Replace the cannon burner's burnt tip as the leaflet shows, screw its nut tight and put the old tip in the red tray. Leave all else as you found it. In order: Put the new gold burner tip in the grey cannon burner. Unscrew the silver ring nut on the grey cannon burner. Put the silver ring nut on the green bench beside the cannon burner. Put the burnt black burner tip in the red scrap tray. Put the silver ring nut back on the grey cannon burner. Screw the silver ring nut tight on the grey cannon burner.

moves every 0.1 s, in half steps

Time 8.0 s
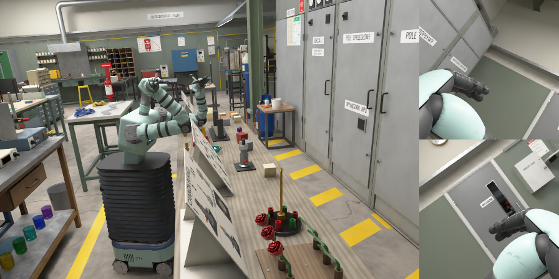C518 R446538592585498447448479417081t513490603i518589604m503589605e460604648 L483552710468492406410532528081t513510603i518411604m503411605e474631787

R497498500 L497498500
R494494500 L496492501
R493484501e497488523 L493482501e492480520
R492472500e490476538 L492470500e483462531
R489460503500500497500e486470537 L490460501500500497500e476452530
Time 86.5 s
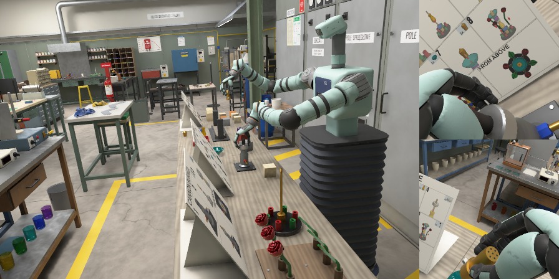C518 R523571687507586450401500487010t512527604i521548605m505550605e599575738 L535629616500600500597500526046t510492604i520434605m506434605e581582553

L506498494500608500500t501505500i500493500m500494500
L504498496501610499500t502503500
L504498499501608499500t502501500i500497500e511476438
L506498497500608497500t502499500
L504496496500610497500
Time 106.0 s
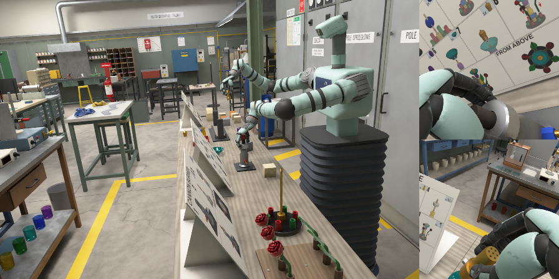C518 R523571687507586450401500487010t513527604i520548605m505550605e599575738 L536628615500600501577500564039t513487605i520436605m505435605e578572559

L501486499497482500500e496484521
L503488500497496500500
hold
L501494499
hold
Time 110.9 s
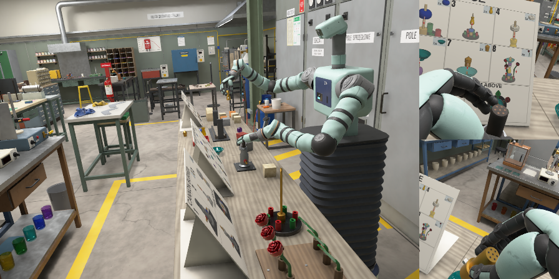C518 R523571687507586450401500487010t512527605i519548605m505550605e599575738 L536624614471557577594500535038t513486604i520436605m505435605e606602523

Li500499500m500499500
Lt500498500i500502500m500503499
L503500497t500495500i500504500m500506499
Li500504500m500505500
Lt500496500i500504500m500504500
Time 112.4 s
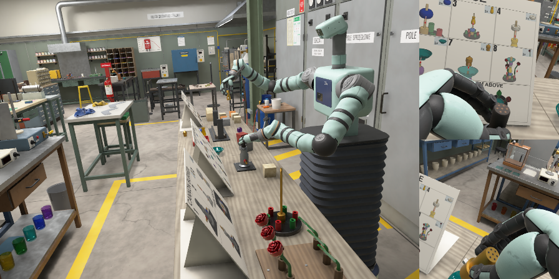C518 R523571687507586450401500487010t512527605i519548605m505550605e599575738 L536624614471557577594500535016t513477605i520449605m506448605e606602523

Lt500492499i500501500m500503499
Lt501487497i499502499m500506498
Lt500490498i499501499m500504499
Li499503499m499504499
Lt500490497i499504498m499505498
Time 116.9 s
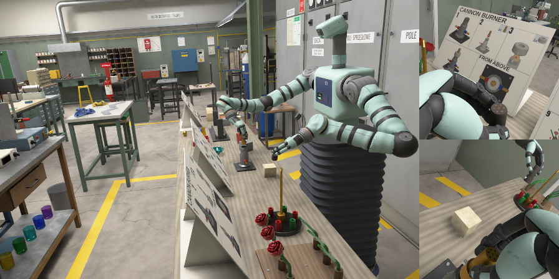C518 R536617616522597504533496406010t512527605i519548606m505550605e576587673 L561609534428558539547500588012t513474604i520450605m505449605e664597497

hold
Rt501515494i499494497m500492496
hold
hold
R503496506 L503496506
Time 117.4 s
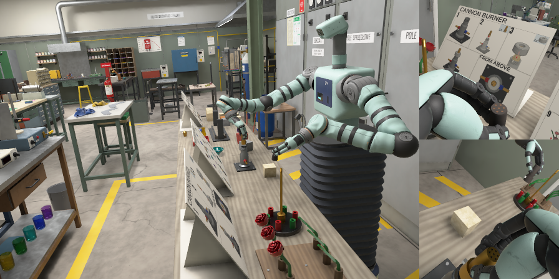C518 R536617616522598504533497406010t512527604i520548605m505551605e576588674 L561609533428558539547500588012t513474604i520450605m505449605e664597497

R501496507 L501496507
hold
hold
R504496501499500501500
R504498499496500504500
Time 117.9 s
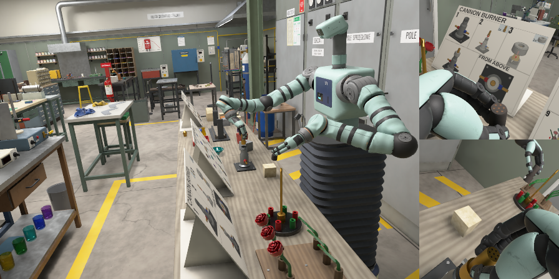C518 R536617616521598504533496406010t512527604i520548605m505551605e576588674 L560609534428558539547500588012t513474604i520450605m505449605e664598498

R504498499494502506500
R506498500494502506500
hold
hold
hold
hold
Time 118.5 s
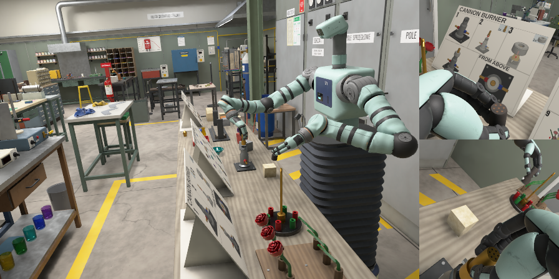C518 R536618615518598500532494406010t512527604i520548605m505551605e577590675 L560609534428558539547500588012t513474604i520450605m505449605e664598498

R501496501
R503498500
hold
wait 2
Rt502515495m500491496
R503500503500500503500
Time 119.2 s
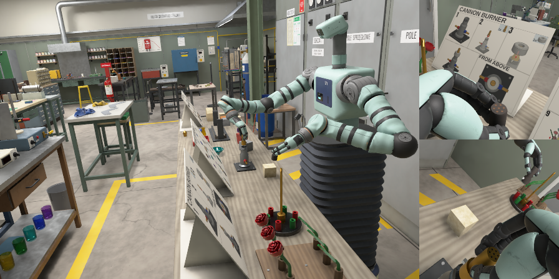C518 R536618615518598500532494406010t512527604i520548605m505551605e577590675 L560609534428558539547500588012t513474604i520450605m505449605e664598498

R503502503 Lt502486496i498508497m499509496
R503504503
R503506503
R503506503
R503504503
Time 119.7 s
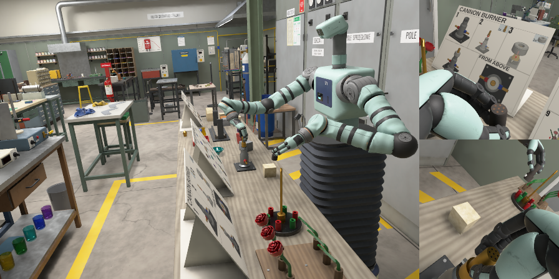C518 R536621615517599500532495406010t512527604i520548605m506551605e578592675 L560609534428558539547500588012t513475605i519450605m505450605e664598498

R503504503
R503506503
R503508503
R503506503 Lt500485495i499507497
R501504504
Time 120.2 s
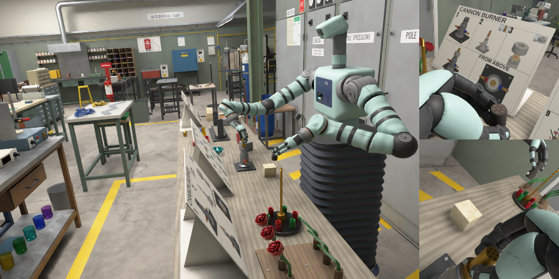C518 R536623615517599500532495406010t512527604i520548605m506551605e579593675 L560609534428558539547500588012t513475605i519450605m504450605e664598498

R501502504
hold
hold
hold
R503496503t501507498i500497499m500495498
R503494503t500499500i500499500m500499500
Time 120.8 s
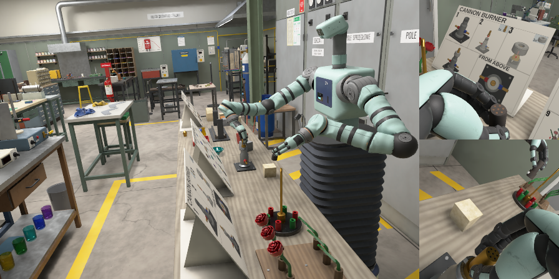C518 R536624615517599500532495406010t512527604i520549605m506551605e579593675 L560609534428558539547500588012t512475605i519450605m504450605e664598498

Ri500501500m500501500
R503492503t500499500i499502500m500502500
R503480503t500499500i500503500m500502500
R503466506t500501500i499500500m500499500
R506448520t500495500i500506500m500505500
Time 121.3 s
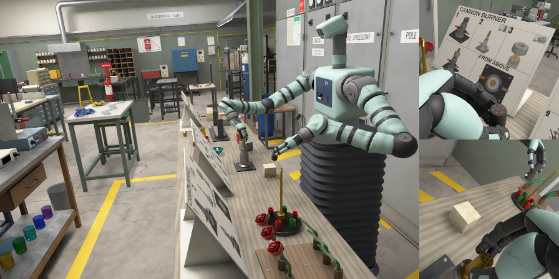C518 R536620615517599500532495406015t512524604i520551605m506554606e578592676 L560609534428558539547500588012t512475605i519450605m504450605e664598498

R507440541499502501500t500490500i500512500m500512499
R511474574499496507500t500484500i501517500m500518499
R516520600499488513500t500482500i500519500m500518499
R516560598497480517500t501486500i500515500m500513500e538552558
R516586578499474518500e544558530
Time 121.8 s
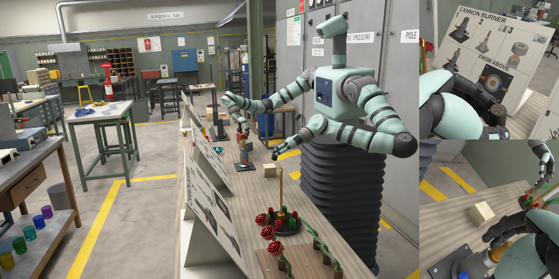C518 R539619635507600500540497408056t512506605i520573605m506574605e582597692 L561609534428558539547500588012t512475605i519450605m504450605e664598498

R511596551500480514500e541554510 L503496500
R507592530500490506500t500498500e534544497
R504568516501496501500e521530490
R504540507e514516489
R503516503
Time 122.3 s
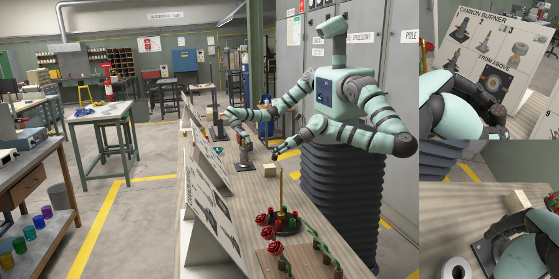C518 R540640643501600500549500413063t513501604i520576605m506577605e590608692 L560609534428558539547500588012t512475605i519450605m504450605e664598498

R503502503
hold
hold
R503512500499500501500t500503500i500497500m500497500
R501530499t500504500i500498500m500498500
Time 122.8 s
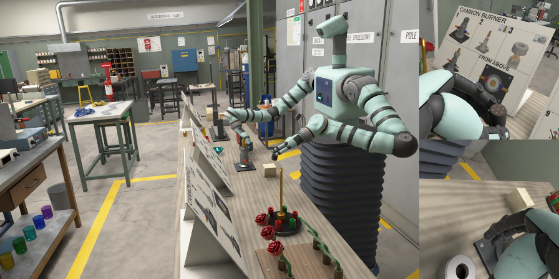C518 R540643643500600500549500413062t513502604i520576605m506576605e591608691 L561609534428558539547500588012t512475605i519450605m504450605e664598498

R501544499t500512500i500495500m500495499
R501552501t500504500m500496500
R501544501t500504500i500495500m500495500
R503526503t500504500i500495500m500495501
R504510501i500495500m500495500 Lt499485495i499506498
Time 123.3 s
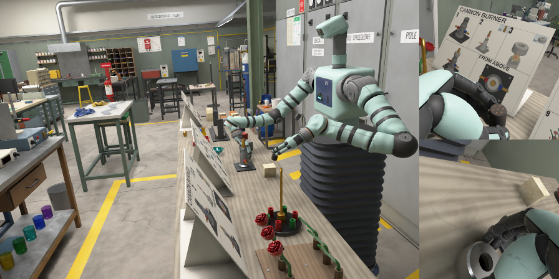C518 R540654642500600500549499413047t513510605i520569605m506570605e593611687 L561609534428558539547500588012t512475605i519450605m504450605e664598498

Rt500499500i500495500m500495500
R501498501i500495500m500495500
Ri500495500m499500500
Ri500495500m500501500
Rt500504500i500499500m500498500
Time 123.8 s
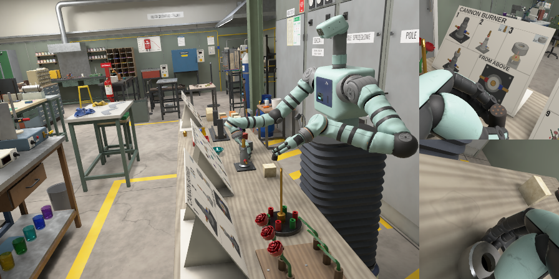C518 R540655642500600500549500413044t513508605i520563606m505567605e593611687 L561609534428558539547500588012t511475605i519450605m504450605e664598498

Rt501514499i500495499m500493499
Rt501522496i499491498m500489497
Rt502524495i499489497m500489496
Rt501521496i499489498m500489497
R501494501t501517497i499490498m500491498 Lt502485495
R501480501
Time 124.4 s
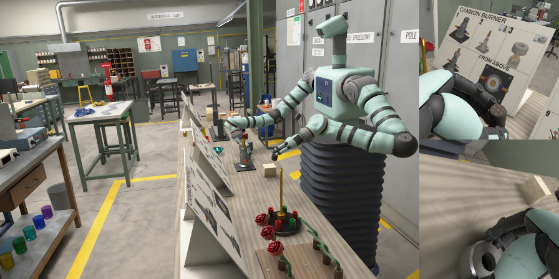C518 R540654642500600500549500413039t513511604i520562605m506564605e593611687 L561609534428558539547500588012t512475604i519450605m504450605e664598498

R503462503
R504432501
R501402501t501519497
R501382501500498500500t502521496i498489498m499489497
R503374500500496500500t502523496i498488498m499488497e460448525
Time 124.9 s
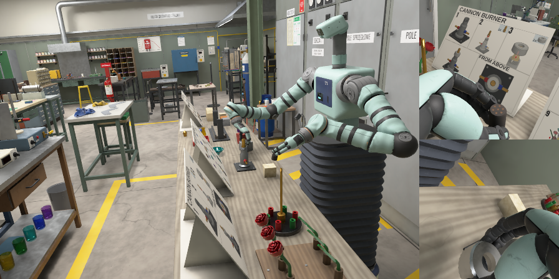C518 R540631642499600500550501413039t513511604i520562605m505564605e589605694 L561609534428558539547500588012t512475604i519450605m504450605e664597498

R500372489499492499500t502524495e453436513
R496380470499488499500i499488497e449426494
R490410436500480497500e449428452
R486444404500474497500e455434409
R484474391500472500500
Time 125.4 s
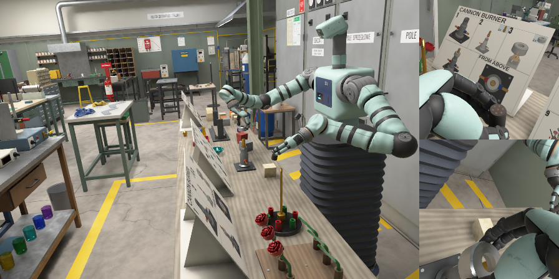C518 R537608625501600500564500423039t513511604i520561605m505563605e576587685 L560609534428558538547500588012t512475604i519450605m504450605e664598498

R486494398499474501500e482442394
R493500428499480501500
R497498460499488504500
R500498483
hold
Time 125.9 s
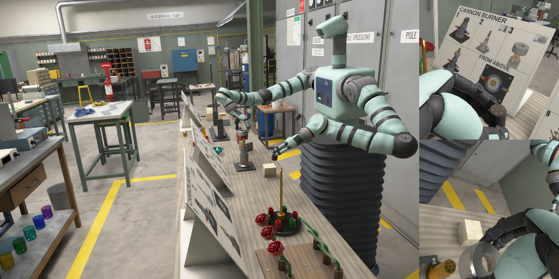C518 R535609611500600500574500433039t513511604i520561605m505563605e573577666 L561609534428558539547500588012t512475604i519450605m504450605e664598498

hold
R503496503500500500500
hold
hold
hold
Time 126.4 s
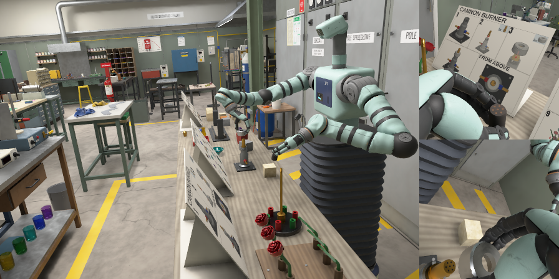C518 R535609611500600500574500433039t513511604i520561605m505563605e573577666 L561609534428558539547500588012t512475604i519450605m504450605e664598498

R504498507
R506502508
R506504508
R506504506
R506506506
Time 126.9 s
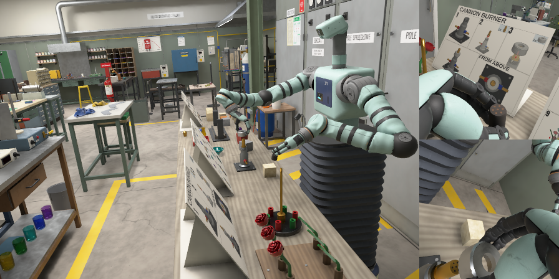C518 R535610612500600500574500432039t513511604i520561605m505563605e573578667 L561609534428558539547500588012t512475604i519450605m504450605e664598498

R506506508
R507504510
R506504508
R506506508e499498510
R506506508e499498513
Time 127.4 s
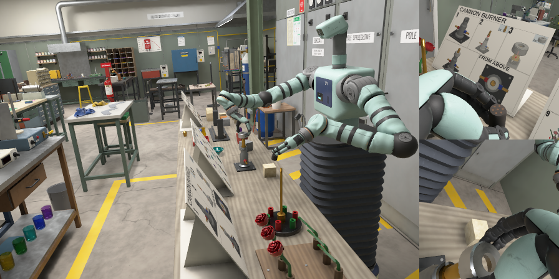C518 R536613614500600500574500433039t513511604i520561605m505563605e574580670 L561609534428558539547500588012t512475604i519450605m504450605e664598498

R504504507e500502506
R506506506e500506503
R506506506t500525495
R504506504
R504506504
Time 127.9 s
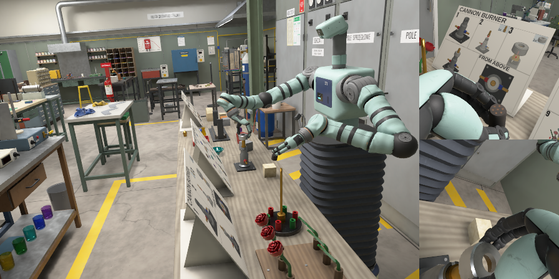C518 R537616614500600500574500433039t512511604i520561605m505563605e574582672 L561609534428558539547500588012t512475604i519450605m504450605e664598498

R504506504
R501506504
R503506503
R503506503
R501508501
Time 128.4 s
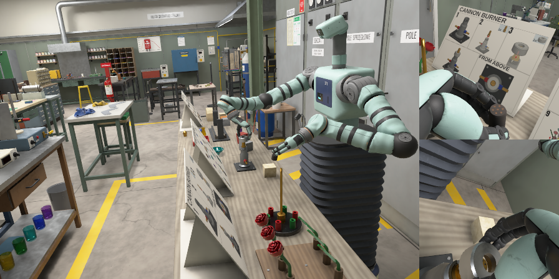C518 R537619615500600500574500433039t511511604i520561605m505563605e575584671 L561609534428558539547500588012t512475604i519450605m504450605e664598498

R501508501t503524495i498488497m501488496
R503506503
R503506503
R504506501
R503506503
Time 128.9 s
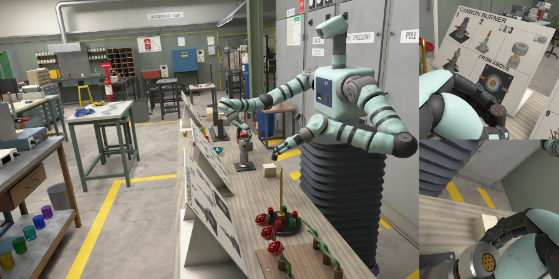C518 R537622614500600500574500433039t513511605i520561605m506563605e575585671 L561609534428558539547500588012t512475604i519450605m504450605e664598498

R503506503
R503508503
R503508503
R503506503
R503506503
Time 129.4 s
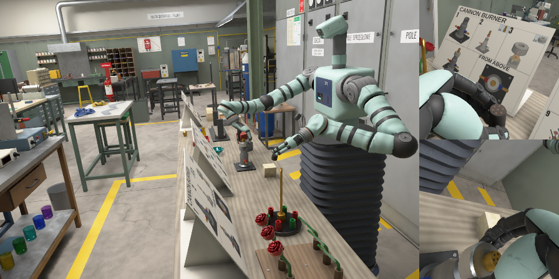C518 R537625615500600500574500433039t513511605i520561605m506563605e576586670 L561609534428558539547500588012t512475604i519450605m504450605e664598498

R503506503
R501506501
R501506501
R504504501
hold
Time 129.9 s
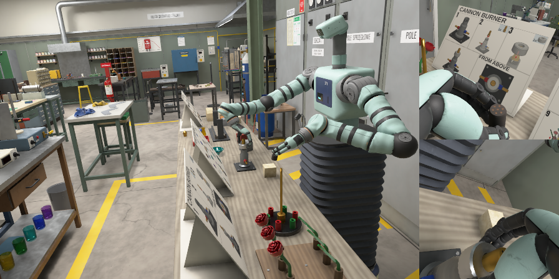C518 R537628615500600500574500433039t513511605i520561605m506563605e576587670 L561609534428558539547500588012t512475604i519450605m504450605e664598498

R503498503
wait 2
R501494501
R501494501500504500500
R501494501500528500500
R501496501500556500500
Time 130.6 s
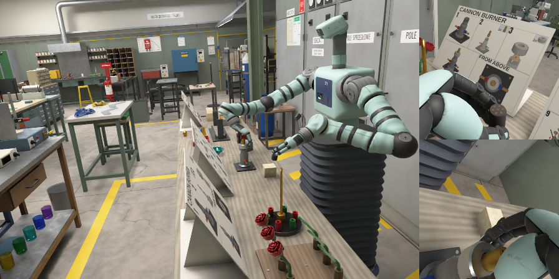C518 R537628614500600500567500426039t513511605i520561605m506563605e577589672 L561609534428558539547500588012t512475604i519450605m504450605e664598498

R501496501499582501500
R501496501499600501500
R501496501499606499500e541558555
R501496501499608499500
R501496501499608501500t503525495e540544523
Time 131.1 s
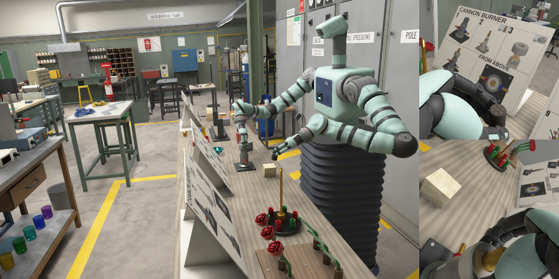C518 R537628614500600501482501402039t512511604i520561605m506563605e586604688 L561609534428558539547500588012t512474604i519450605m504450605e664598498

R503496503499608501500
R504496501500608500500e531536477
R501498501500608500500e520524463
R503498503500610500500e494496466
R504498501500610500500t505524495e475474463
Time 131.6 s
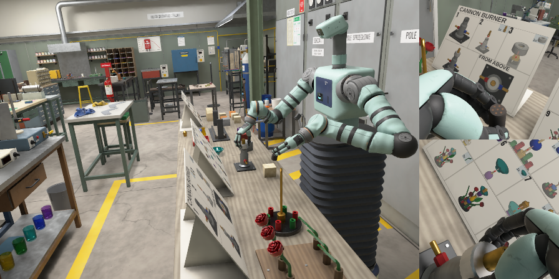C518 R536628613501600499406500466038t511513605i521562605m506565605e592610683 L560609534428558539547500588012t512475604i519450605m504450605e664598498

R503498503503608500500e472468446
R503496503503604500500e487480422
R504496501503590500500
R506498500503570500500t503517497i498489498m499489497e523504418
R506498500503542500500t501506499i499496499m500496499
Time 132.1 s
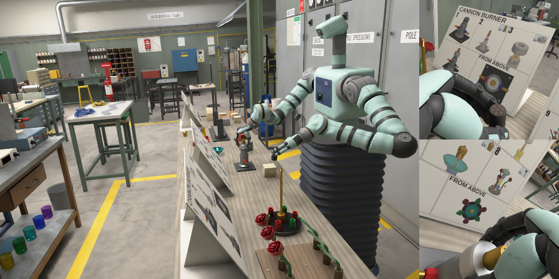C518 R535628614500600499414501552039t514513605i521563605m506565605e591607664 L560609534428558539547500588012t512474604i519450605m504450605e664598498

R506498500501512501500t500499500i500501500m501500500e496490490
R506496500500476500500t500498500i500501500m501501500e470480541
R504496501501442499500t500497500i500501500m500501500
R506498503501414499500t500497500i500501500m500501500
R506498503500398500500t500494500i500505500m500504500
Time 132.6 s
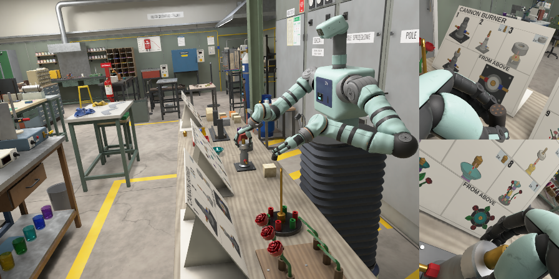C518 R536628613499600500402499521045t513510605i521566605m506569606e584602677 L561609534428558539547500588012t512474604i519450605m504450605e664598498

R504496504499392499500i499507500m499506500
R503496503499390499500t499497500
R501496504499390499500i499503500m499501500
R501496504500392500500
R500496506497392500500m500498500e493476524
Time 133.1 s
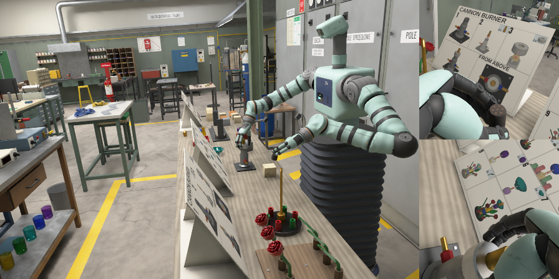C518 R537628613500600501432501426055t513506605i520573605m505574606e581592698 L561609534428558539547500588012t512474604i519450605m504450605e664598498

R500496506499392499500i500499500
R499494504499392499500
R500494503499392499500t500503500i500497500m500497500
R500496503499390499500t500505500i500495500m500495500
R500496503499392499500i500495500m500495500
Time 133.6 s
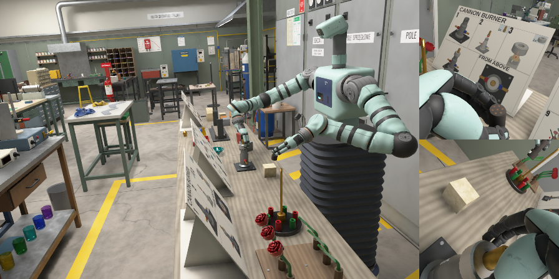C518 R537628615500600501529501404050t513508605i520570605m505570606e576586690 L561609534428558539547500588012t512474604i519450605m504450605e664598498

R501494501499410499500t500504500i500495500m500495500
R504494501500430500500t500504500i500495500m500495500
R504496501500460500500t500499500i500495500m500494500
R504496501500486500500i500495500m500494500
Rt500504500i500499500m500498499
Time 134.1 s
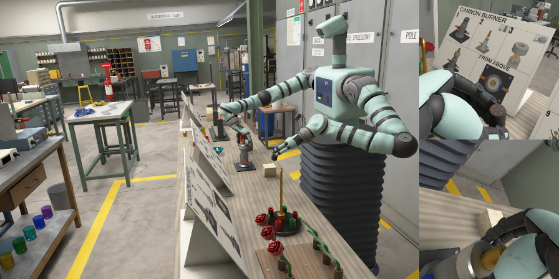C518 R537628614500600499573500432042t513508605i520563605m505563606e573580674 L561609534428558539547500588012t512474604i519450605m504450605e664598498

R501496504500504500500t500515498i500496499m500496498
R501498504500528500500t501524496i499492498m500492497
R503498503500556500500t501525495i499490498m500489497
R504496501500580500500t502525495i499488498m500487497
R504496501500600500500
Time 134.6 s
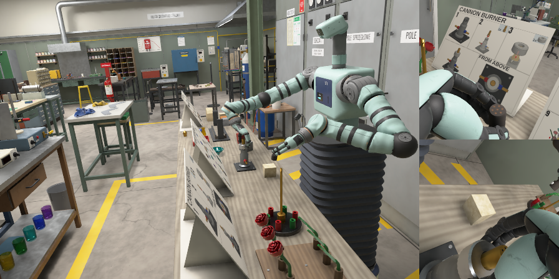C518 R536628614500600500542500409039t512512604i520563605m506564605e575585686 L560609534428558539547500588012t512474604i519450605m504450605e664598498

R504498501500608500500m499487496e524528578
R504498501500608500500t504525495
R503498500497608500500
R503498500497608500500t506525495e511516517
R504498501500606500500
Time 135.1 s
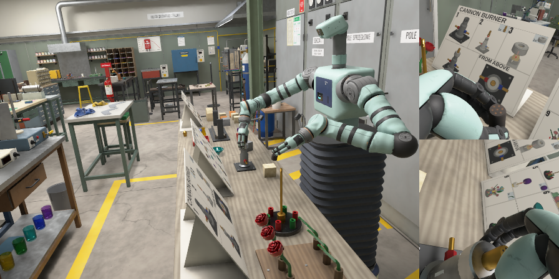C518 R536628614500600500444500417039t511512605i521563605m505564605e579589700 L561609534428558539547500588012t512474604i519450605m504450605e664598498

R504498499500608500500
R504498499500610500500
R504498499501610501500
R504498499501610501500
R504498499501606501500
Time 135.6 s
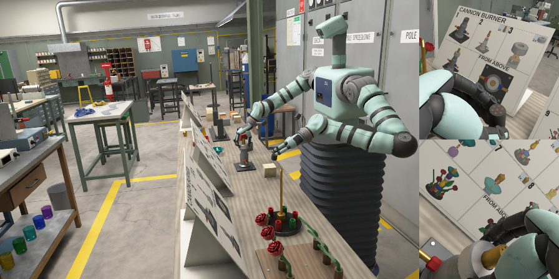C518 R536628614500600499400500507039t512513605i521563605m505564605e581596684 L560609534428558539547500588012t512474604i519450605m504450605e664598498

R504498499503590500500t506524494i498487497
R504498499503568500500
R506498497503538500500
hold
hold
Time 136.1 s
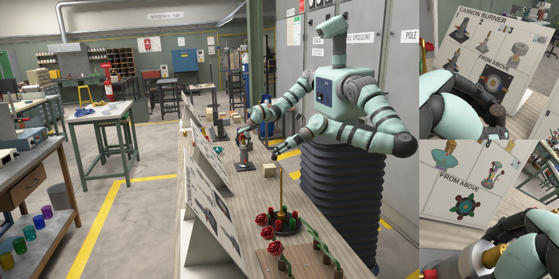C518 R536628614500600499417500556039t513513604i520564605m504565605e586602667 L561609534428558539547500588012t512474604i519450605m504450605e664598498

Rt504522495
R503496500500500500500
hold
hold
hold
R503498497500502500500t503519496i498488498m501488497
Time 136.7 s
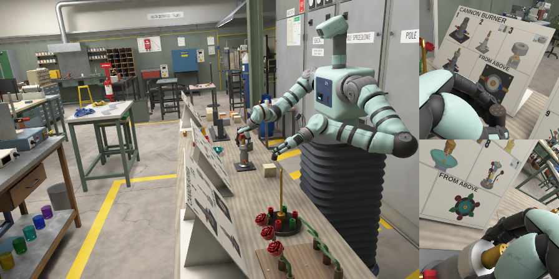C518 R536628614499600499417500556039t514513605i520564605m504565605e586602667 L561609534428558539547500588012t512474604i519450605m504450605e664598498

R504498496501500499500t501508499i499495499m500495499
R504498496501474499500t501500500i500501500m500501500
R504498496500440500500t500499500
R504498499500414500500t501498500i500501500m500501500
R506496503500398497500t500497500i500502500m500501500
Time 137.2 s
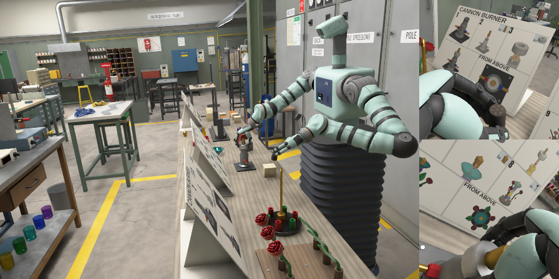C518 R536628613499600500402499521043t513512604i520566605m504568606e581598679 L560609534428558539547500588012t512474604i519450605m504450605e664598498

R506496503499392499500t500495500i500504500m500503500
R504496504499392499500t500494500i500506500m501506499
R503496506500390500500m501505499
R501496504499390499500t499498500m501502500
R501496504499392499500
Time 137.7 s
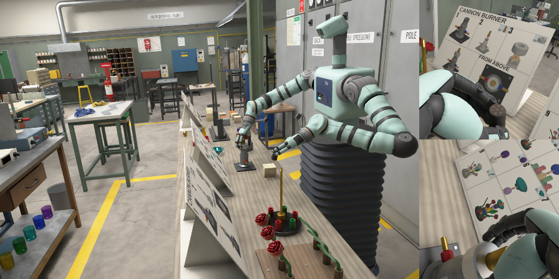C518 R537628614500600501433501426055t513506604i520572605m505574605e579589699 L561609534428558539547500588012t512474604i519450605m504450605e664598498

R500496506497392500500m500499500
R499496504499392499500
R500494503499392499500t500503500i500498500m500497500
R501496501499392499500t500505500i500495500m500495500
R501496501499394499500t500505500m500495500
